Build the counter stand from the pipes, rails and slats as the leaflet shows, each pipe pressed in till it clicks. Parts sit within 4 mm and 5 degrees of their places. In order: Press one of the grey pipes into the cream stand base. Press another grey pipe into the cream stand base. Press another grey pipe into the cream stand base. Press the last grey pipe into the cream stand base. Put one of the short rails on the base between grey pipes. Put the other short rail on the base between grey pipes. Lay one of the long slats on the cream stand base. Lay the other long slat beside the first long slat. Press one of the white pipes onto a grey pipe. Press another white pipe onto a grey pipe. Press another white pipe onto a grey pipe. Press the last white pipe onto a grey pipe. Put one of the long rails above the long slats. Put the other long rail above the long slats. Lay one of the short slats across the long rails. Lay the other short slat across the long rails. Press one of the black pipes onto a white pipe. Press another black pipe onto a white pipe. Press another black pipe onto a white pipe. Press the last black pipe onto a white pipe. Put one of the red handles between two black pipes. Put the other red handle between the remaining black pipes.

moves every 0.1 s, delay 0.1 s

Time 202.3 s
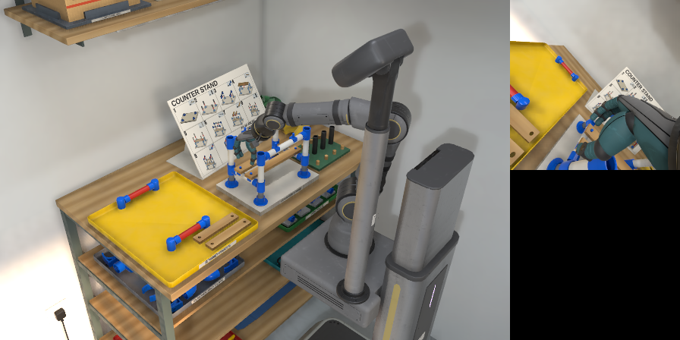C535 R492726584500600503427498568041t513512605i518566605m504566605e585666544

R463553468
R466554469
R468553472499500500500
R472552476
R479547482
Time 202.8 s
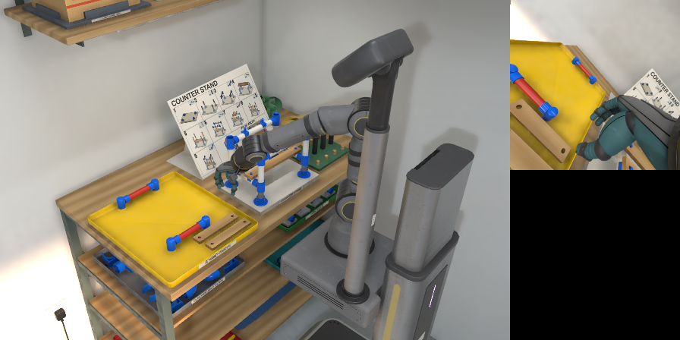C535 R478746572500600502427499568041t513512605i518566605m504566605e567665546

R487540487499499500500
R493527493
hold
R499506499
hold
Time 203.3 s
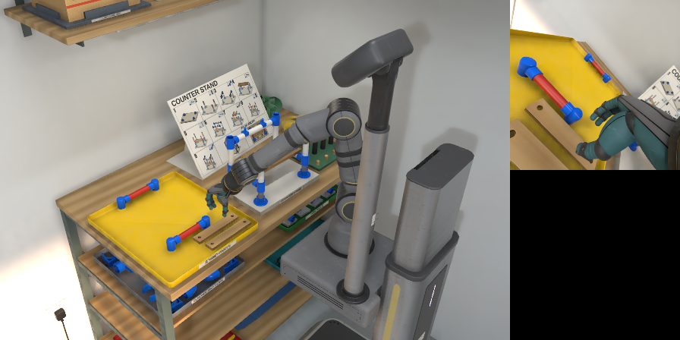C535 R474759568500600501426500568041t513512605i518566605m504566605e558667547

hold
hold
R501507500t500502500i500499500m500499500
R502516499
R502525498
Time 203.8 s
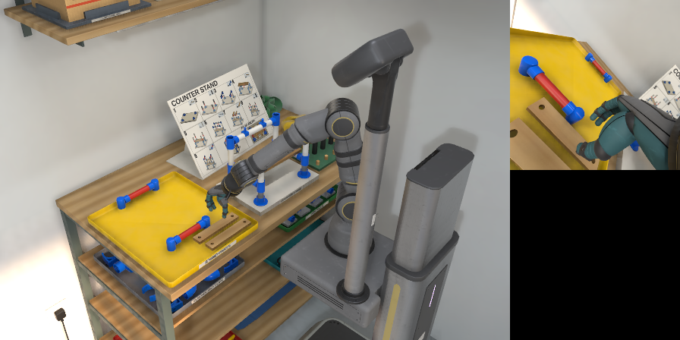C535 R474761567500600501426500568039t513513605i518565605m504565605e557667548

R501530498i500499500
R501528499499501501500
R502523500
R502515500
R501508501500500500500
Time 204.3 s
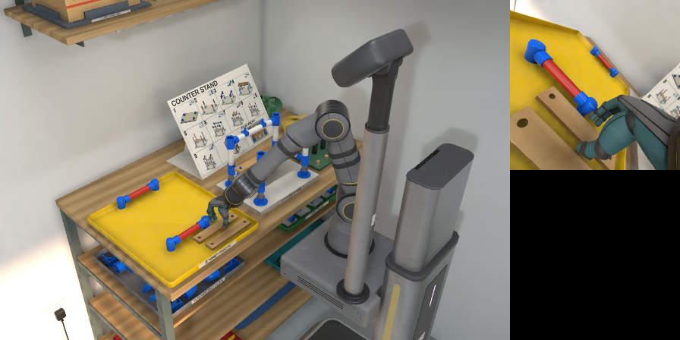C535 R474770566500600500427500568038t513514605i518565605m504565605e552668548

hold
hold
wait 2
Rt500505500i500495500m500495500
R501501501e499500496
Rt500505500i500495500m500495500
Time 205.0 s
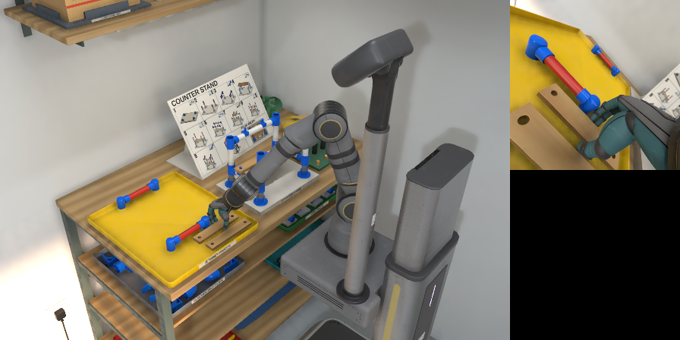C535 R474771567500600500427500568034t513516605i518562605m504563605e550669548

Rt500505500i500494500m500495500
Rt500501500i500499500m500499500
Rt500507498i500495499m500498499
Rt501514496i499492497m500496498
Rt501519495i499489497m500494498
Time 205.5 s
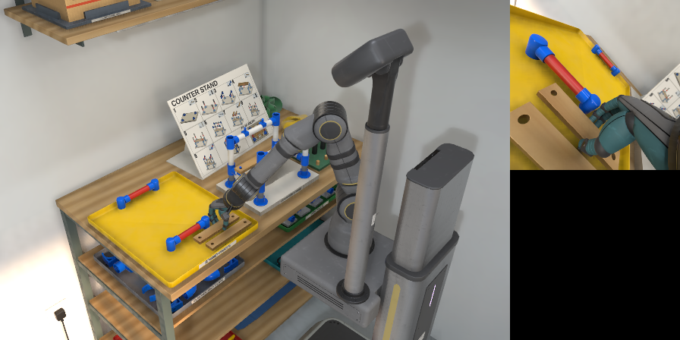C535 R474772567500600500427500568028t513519604i518559605m504559605e550669547

R500500501
Ri500488497
R500499501m500494498
R500492501
R501484501
R501473501
R502468500
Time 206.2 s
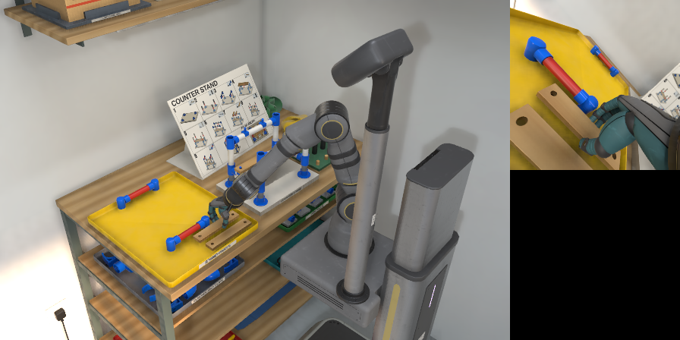C535 R475769567500600500427500568027t513520604i518559605m503559605e551668547

R502473500
hold
hold
hold
R500499501
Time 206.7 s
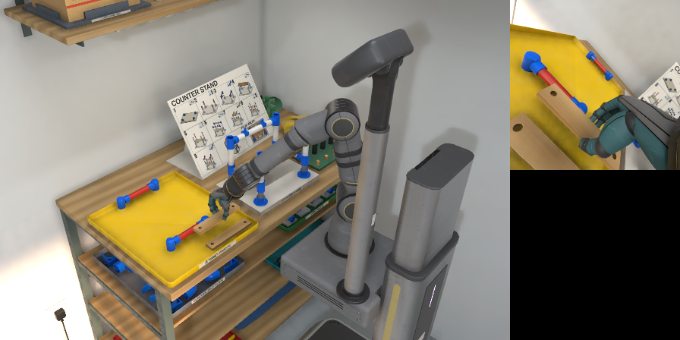C535 R475762567500600500427500568027t513520604i518559605m503559605e558667547

hold
R500497501
R500488502500504500500
R500474502500508500500
R500457501500514501500
R500444500500519500500
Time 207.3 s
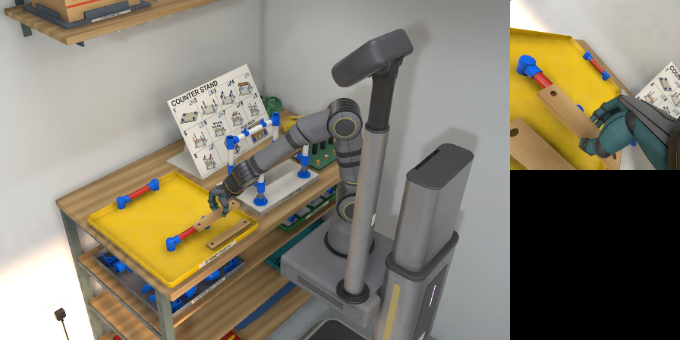C535 R475756567500600501431499573027t513520604i518559605m503559605e560666546

R501437500500522500500
R502435501499524500500
R506435507499525500500
R510437514499526500500
R516443524500526500500
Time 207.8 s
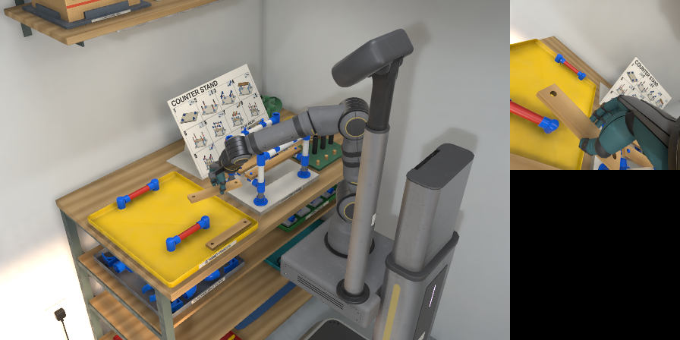C535 R476732568499600500457500590027t513520604i518559605m503559605e566665545

R522451533500526500500
R529459540500526500500
R533466544500526500500
R535472547500526499500
R535477550500526499500
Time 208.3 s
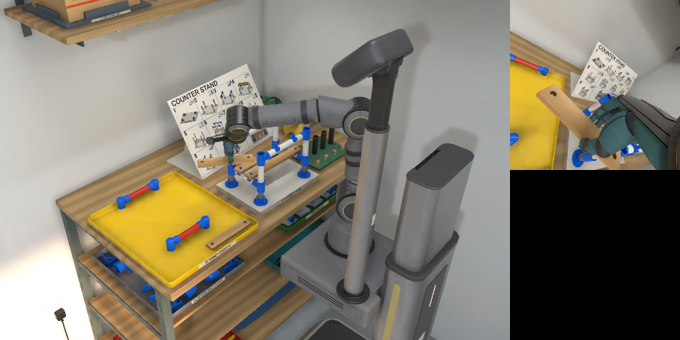C535 R486716582499600500489500599027t513520604i518559605m503559605e569665546

R536480551500526499500
R537483553500526500500
R537486553500526500500
R538490554501526500500
R539495554501526500500
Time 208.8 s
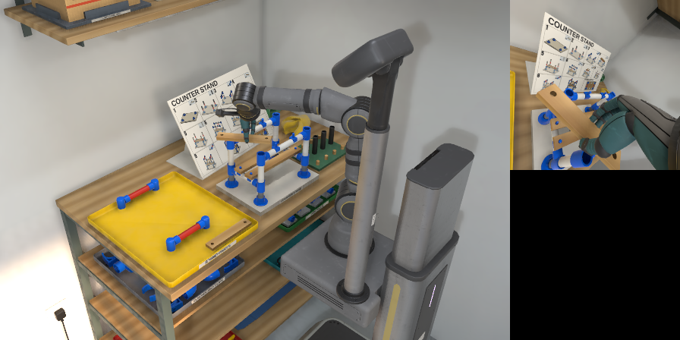C535 R499709602499600500523500597027t513520604i518559605m503559605e569665547

R541500553501525500500
R541504551500525500500
R540508550500525500500
R539510549500525500500
R537512547500524500500
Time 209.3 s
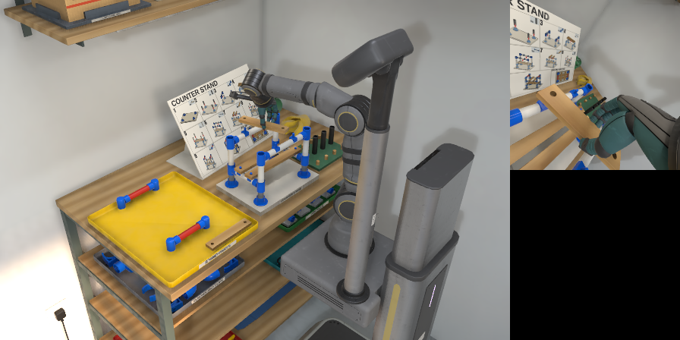C535 R514711621499600500554500584027t513520604i518559605m503559605e566666551

R529514539500520500500
R521516529500514500500t503518495
R512513517501508500500
hold
hold
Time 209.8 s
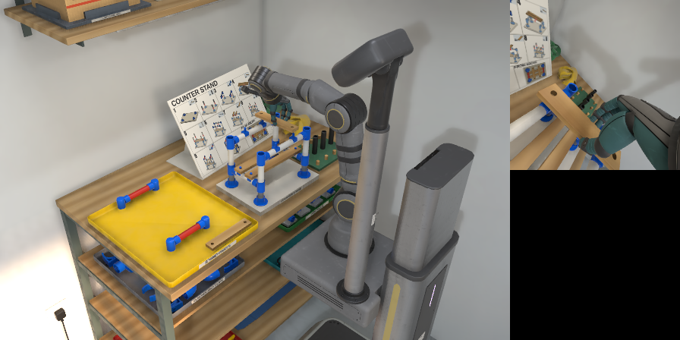C535 R522715632499600500569500573027t513520604i518559605m503559605e561667555

hold
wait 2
R500499499
R501500498501498501500
R501502497
R501505498t501517495
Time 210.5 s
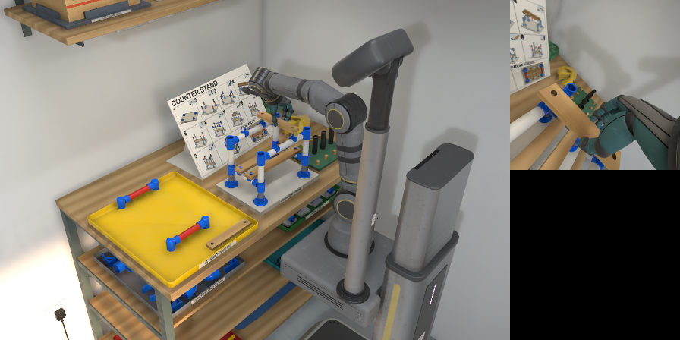C535 R522716632499600501569500573027t514520604i518559605m503559605e562666555

R501506499
R500506500
R501506500
R501506500
R501505501
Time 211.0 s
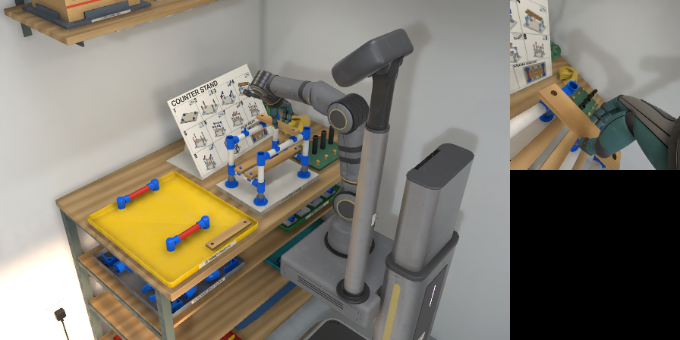C535 R523718631498600502568500574027t513520604i518559605m503559605e563666554

hold
R500501501
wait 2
R500501501
R500502501
R500504501
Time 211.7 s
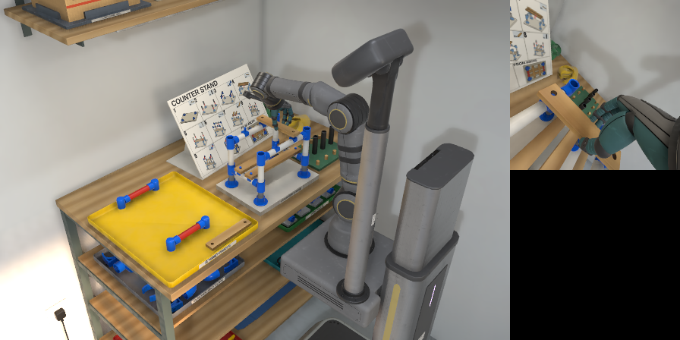C535 R523719631498600502568500573027t513520604i518559605m503559605e563666554

R500505501
R500506501
R500507501
Rt500517496m501495499
R500504500
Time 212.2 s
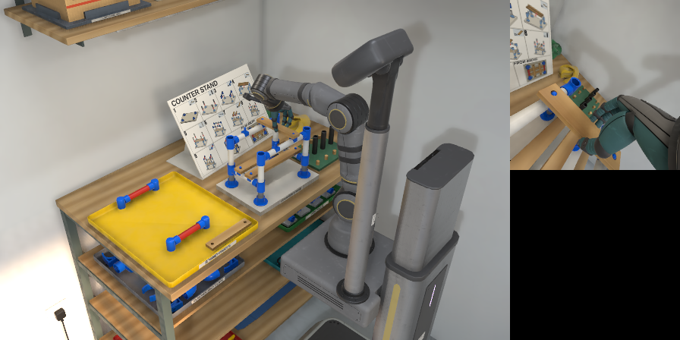C535 R523721631498600502568500574027t513520604i518559605m503559605e563666554

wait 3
R500500500t500513497i499491498m500496499
Rt500504499i500497499m500499499
R500499500t500499500i500501500m500501500
Rt500499500i500501500m500501500
R499498500t500498500i500502500m500502500
R499496500t500498500i500502500m500503500
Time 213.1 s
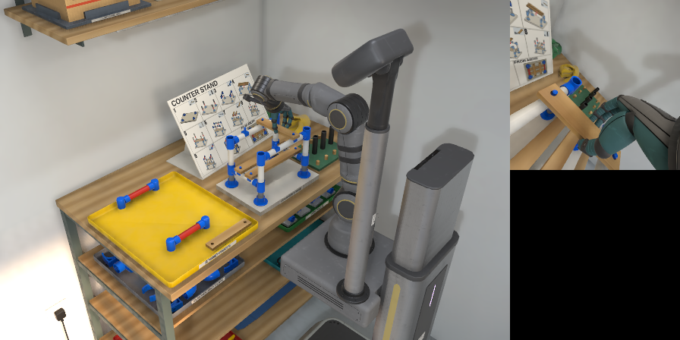C535 R523722631498600502568500573031t513517604i518561605m504561605e563666554

R498487499500498500500t500495500i500504500m500504500
R496478496500495500500t500496500
R486475488500488500500
R474479479500481499500t500499500
R464492472500476499500
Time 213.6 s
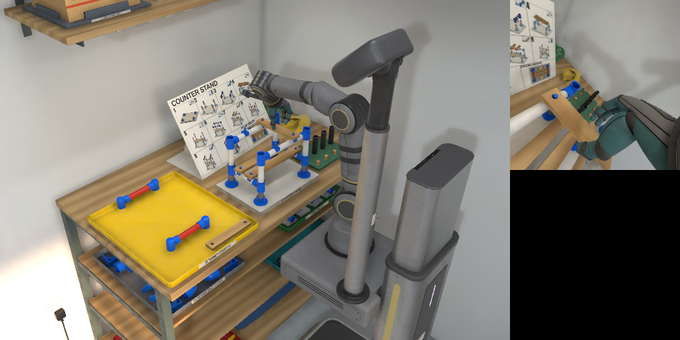C535 R520716629498600502563500578039t513513604i518565605m504565605e564666553

R457505468500474499500
R455517466500473499500m499500500
R455525464500472500500
R456528461499472500500
R458528458499472500500
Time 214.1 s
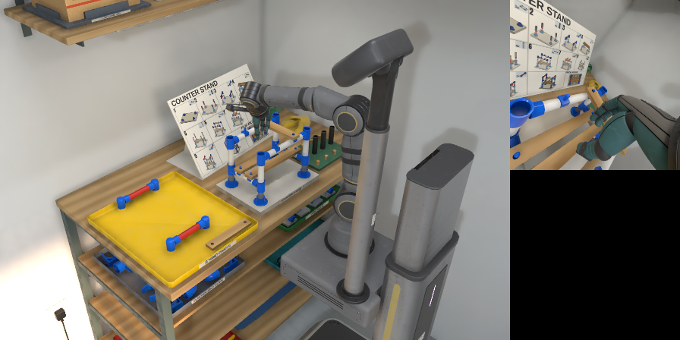C535 R503720615499600502529499596039t513513604i518565605m503565605e566665550

R462527454499472500500
R466527450500472500500
R470527448500472500500
R474527447500473500500
R478525445499473499500
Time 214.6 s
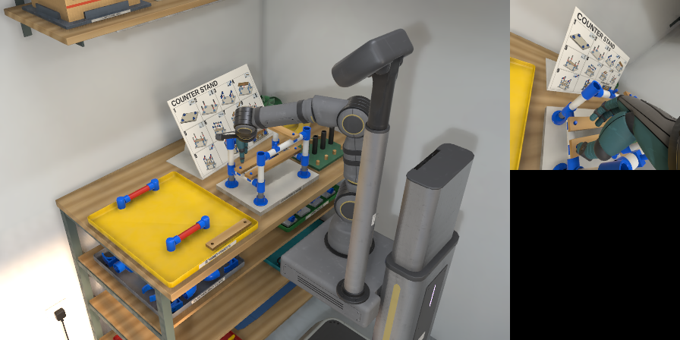C535 R490731596499600501493499600039t513513604i518565605m503565605e568665547

R482524443499473499500
R486523442499472499500
R490523442499472500500
R492524443499472500500
R493527445499472500500
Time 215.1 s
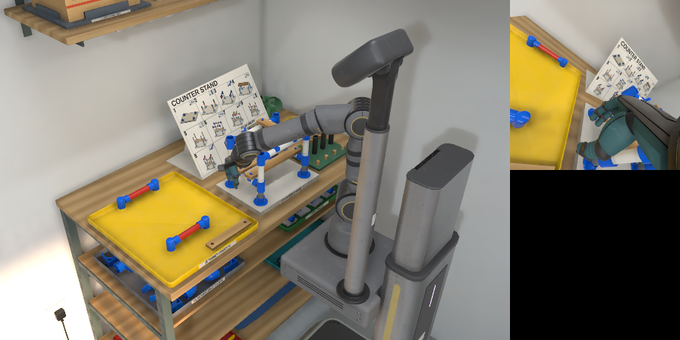C535 R485740574500600501458499591039t513513604i518565605m503565605e571665545

R493533450499473499500
R494539457499474499500
R495541469499477500500
R497538479499482500500
R499528489
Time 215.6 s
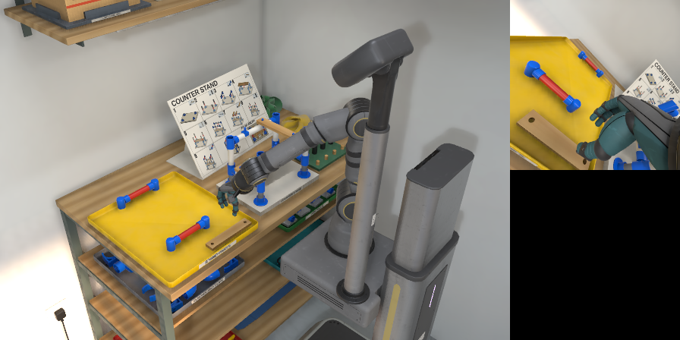C535 R482754559500600501431500572039t513513604i518565605m503565605e568665545

R500516495500494500500
hold
hold
hold
hold
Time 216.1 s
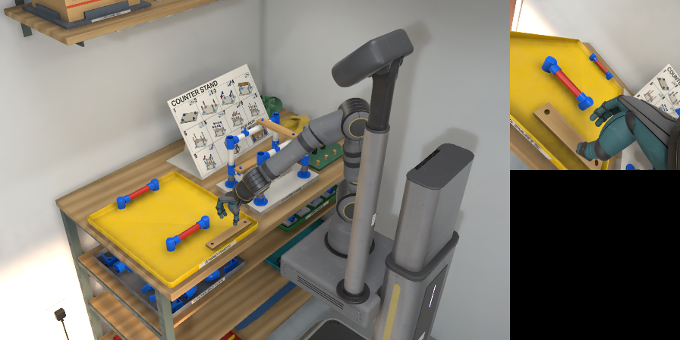C535 R482758557500600501427500568039t513513604i518565605m503565605e567665545

R500508501499500500500
R500517501
R500527502
R500532502
R501532501
R501528501
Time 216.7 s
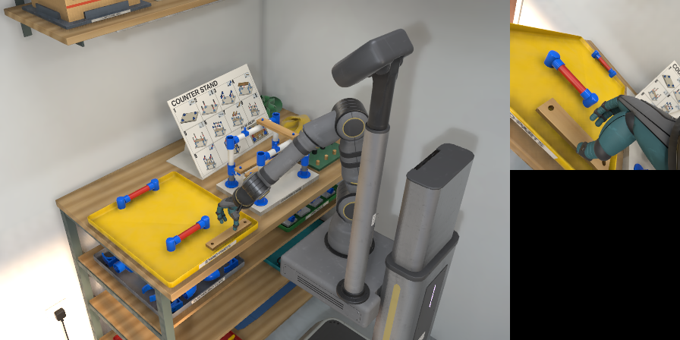C535 R482766557501600500427500568039t513513604i518565605m503565605e560666546

R500518500
hold
R500504501
hold
hold
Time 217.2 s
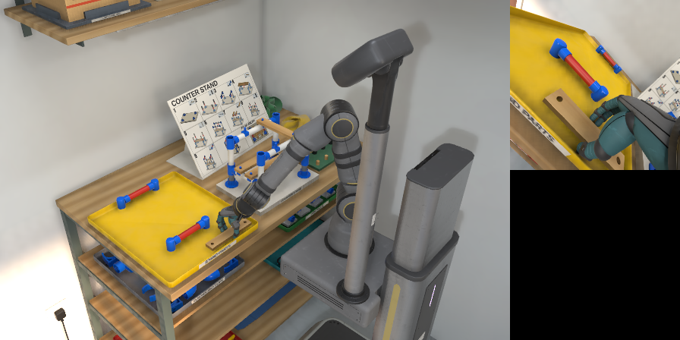C535 R482772557500600500427500568039t513513604i518565605m503565605e556667546

hold
R500499500t500503500i500497500m500497500
R499500500t500505500i500495500m500495500
Rt500505500
R499500500t500505500i500495500m500495500
Rt500504500i500495500m500495500
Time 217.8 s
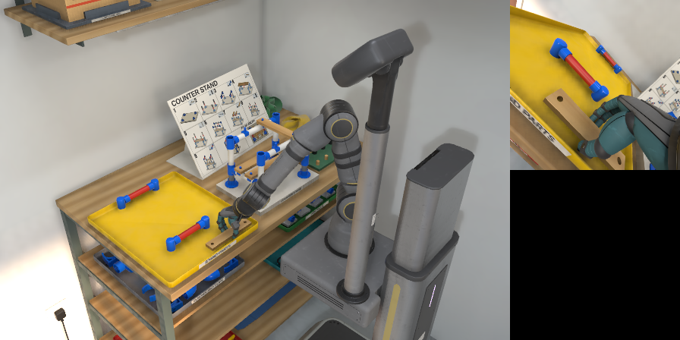C535 R482772557500600500427500568031t513517605i518560605m503561605e556667546

Rt500500499i499500500m501500500
Rt500507498i500497499m500499499
Rt501514497i499493498m500497499
Rt501518496i500489497m500494498
hold
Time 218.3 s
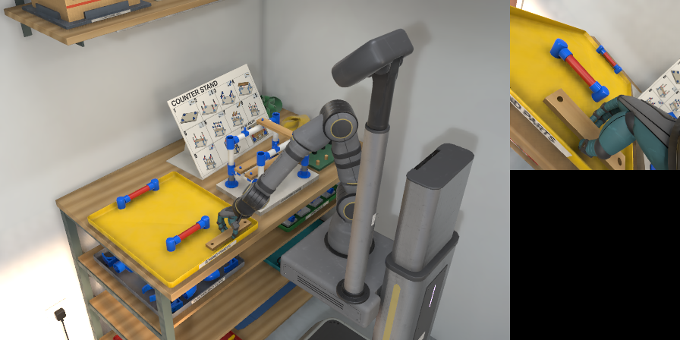C535 R482772557500600500427500568028t513518604i518559605m503560605e556667546

R501498501t501517496i500488497m500493498
R500492501
R500484501
R499474501
R499468500
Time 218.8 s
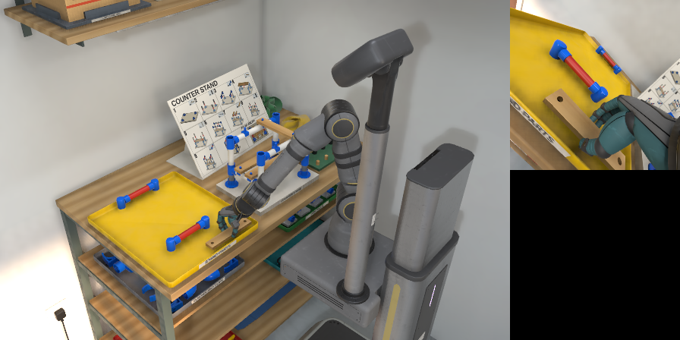C535 R482769557500600500427500568027t513519604i518558605m503559605e559666546

R499473500
hold
hold
hold
hold
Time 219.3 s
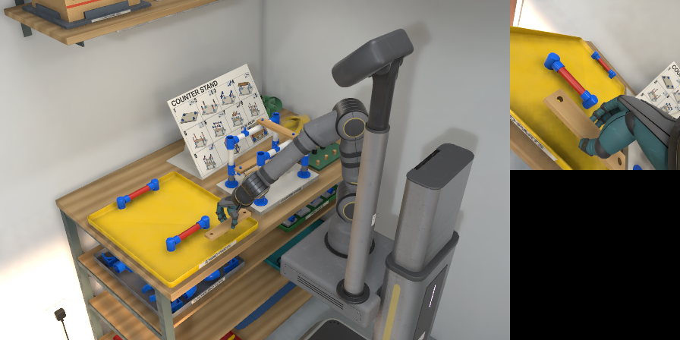C535 R482762557500600500427500568027t513519604i518558605m503559605e563666545

hold
R501488503500505500500
R502476506500510500500
R504464511500517500500
R506458515500522500500
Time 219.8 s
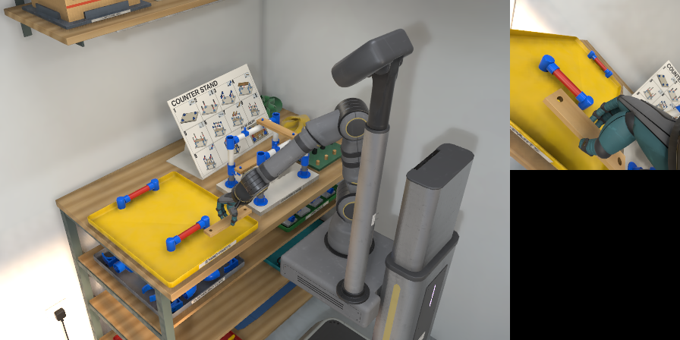C535 R482758558500600500431500572027t513519604i518558605m503559605e565665545

R509456521500525500500
R512457526500526499500
R514457529500527499500
R514458531500527499500
R514457531500527500500
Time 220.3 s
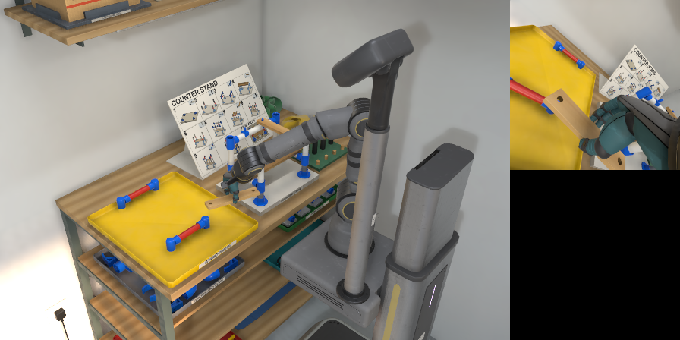C535 R486740567500600500461500592027t513519604i518558605m503559605e572665544

R515457531500527500500
R515456532500528499500
R514457534501527499500
R514460536501527499500
R514463538501527499500
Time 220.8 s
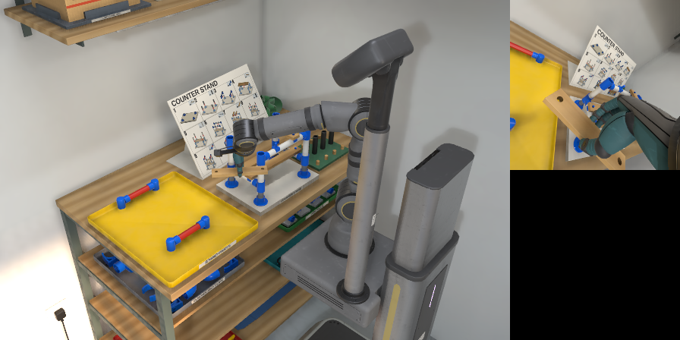C535 R491724579501600500496500600027t513519604i518558605m503559605e572665545

R515467541501527499500
R515471543500527500500
R516477546500528500500
R517483548501527500500
R519490549501527499500
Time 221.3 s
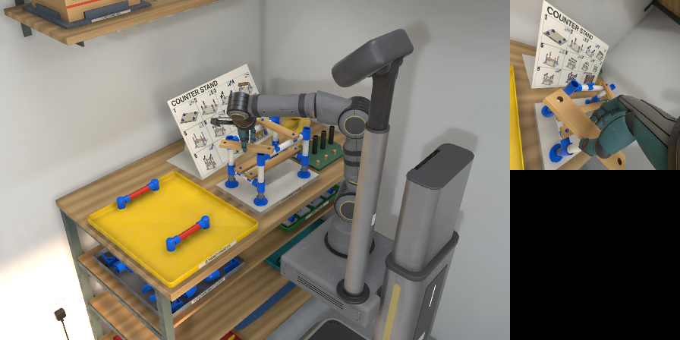C535 R496714593501600500528500596027t513519604i518558605m503559605e567665547

R520495550501527499500
R521500550501527500500
R520505549501527500500
R517511541501523500500
R513515532500518500500
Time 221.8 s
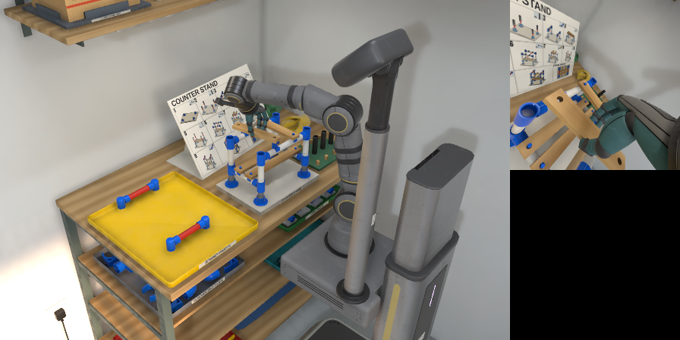C535 R503713612501600500560499580027t513519604i518558605m503559605e559667552

R509513520
R505508511
hold
hold
hold
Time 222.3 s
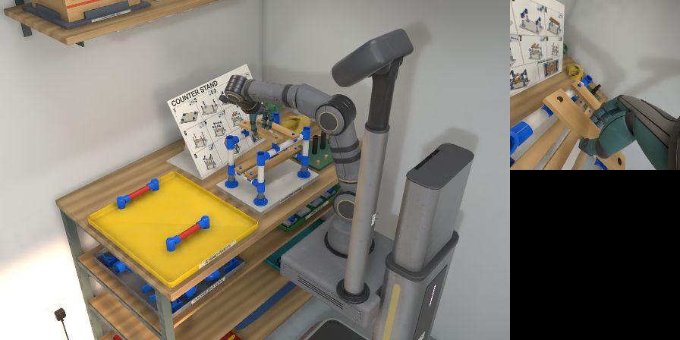C535 R506716618501600500569499572027t513519604i518558605m503559605e555668556

hold
R500501501501500499500
R499502501502500499500
R499504501
R499505501
R500505501
R500505501
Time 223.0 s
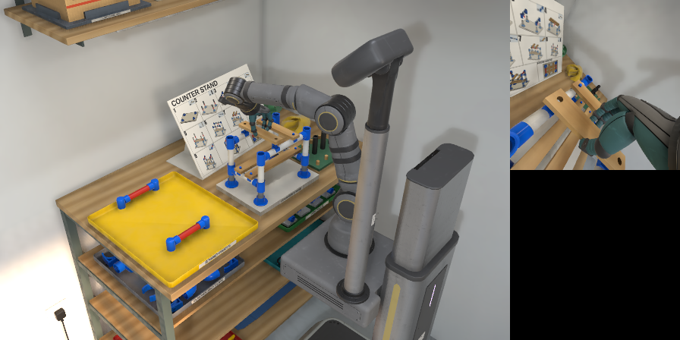C535 R506718619502600502569497572027t513519604i518558605m503559605e555668556

R500505501
R500505501
Rt503517496m501494498
R500502501
hold
